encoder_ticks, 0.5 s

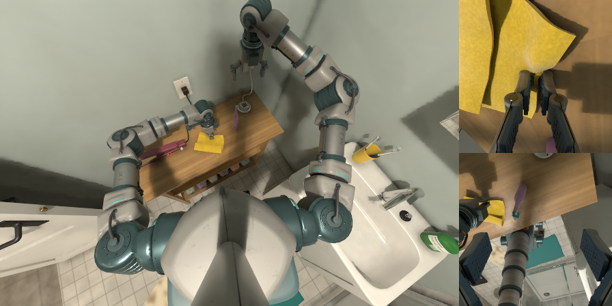R joints 98 27 -73 78 -89 111 -128, 552 -152 1155, 0 0 -100, 0 -100 0, 96. L joints 74 19 -92 84 -101 79 -23, 484 28 838, -6 -5 -100, 100 2 -6, 10. Torso joints 389. Base. Head -8 69. Camera 57 -9 1666, 36 -5 -93, -14 -99 0
3162,2358,1220,2932,1041,3312,587,96,2893,2261,998,3003,897,2952,1788,10,389,0,0,2048,1954,2830

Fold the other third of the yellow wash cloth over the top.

3163,2357,1220,2930,1041,3312,586,96,2889,2269,994,3027,893,2951,1805,5,388,0,0,2048,1954,2830
